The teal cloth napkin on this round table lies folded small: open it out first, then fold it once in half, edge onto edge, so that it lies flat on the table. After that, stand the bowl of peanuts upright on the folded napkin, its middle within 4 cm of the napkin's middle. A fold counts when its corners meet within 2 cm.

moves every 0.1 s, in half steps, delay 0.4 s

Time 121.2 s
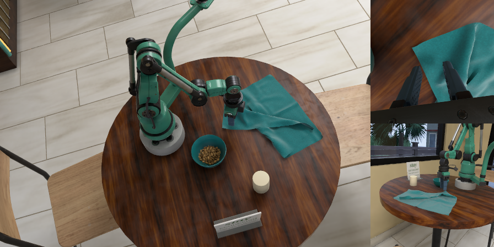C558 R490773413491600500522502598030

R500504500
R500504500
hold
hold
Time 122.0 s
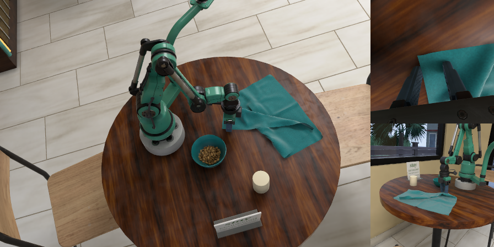C558 R488778413489599500513502599030

R500502500500500500490
R500502498500500500490
R500500498498500500490
R500500496498500500490
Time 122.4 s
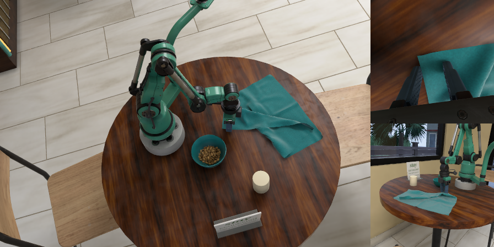C558 R488778413489599500513502599030

R500500496500500500490
R500500496500500500492
R500500498500500500495
R500498498
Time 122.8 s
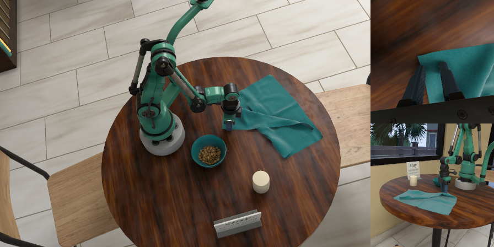C558 R488778413490599499513502599017

R500500498
R500500496
hold
R500500498
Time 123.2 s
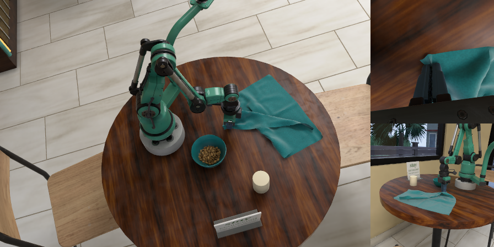C558 R488778412490599500513502599002

R500494498
R500474504
R501462508
R501476506
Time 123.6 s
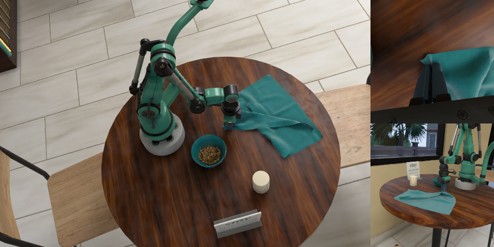C558 R488778411490599500513502599002

hold
hold
hold
R513476513501506490500
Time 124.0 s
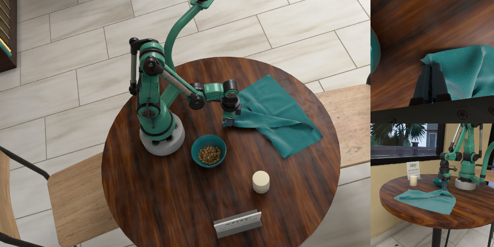C558 R488773412489599499513502599002

R529454527500514480500
R533450535501518484500
R534454537499522492500
R536460539500524498500
R538464543502524500500
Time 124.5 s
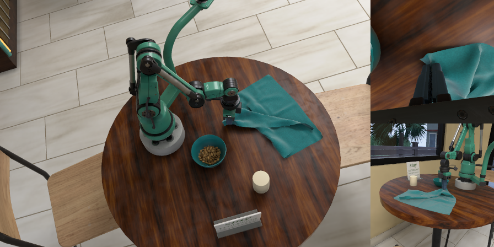C558 R490770413493600500515501599002

R541470548502528500500
R543476552500534500500
R543488552500536500500
R543498554500536500500
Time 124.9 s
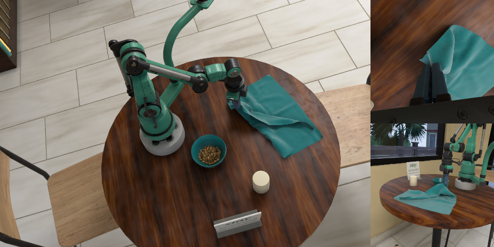C558 R497760422500600500531500595002

R541510550500534500500
R538520547500534500500
R534530539502530500500
R532536537502528500500
